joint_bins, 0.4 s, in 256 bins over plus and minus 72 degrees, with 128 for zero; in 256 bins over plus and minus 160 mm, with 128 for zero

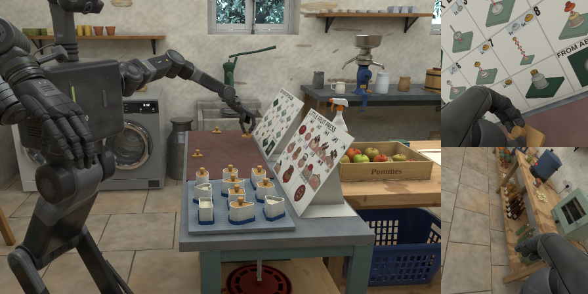R joints 138 85 -107 123 -93 84 -141, 369 -359 363, 0 0 -100, 100 0 0, 96, tips 15 -12 123, 21 106 124, 4 106 125, -13 107 122, -28 104 102. L joints 47 99 -88 59 122 -23 -3, 230 829 88, 0 0 -100, -68 -73 0, 10, tips 15 -35 124, 24 -59 125, 6 -59 124, -10 -42 56, -22 -42 51. Torso joints 381. Base. Camera 902 -796 587, -43 85 -32, 89 45 0

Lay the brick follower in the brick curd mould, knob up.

128 128 128 128 128 128 128 255 128 128 128 128 128 128 128 128 128 128 128 128 128 128 128 128 135 131 143 124 129 127 0 128 128 128 128 128 128 128 128 128 128 128 128 128 128 128 128 128 128 128
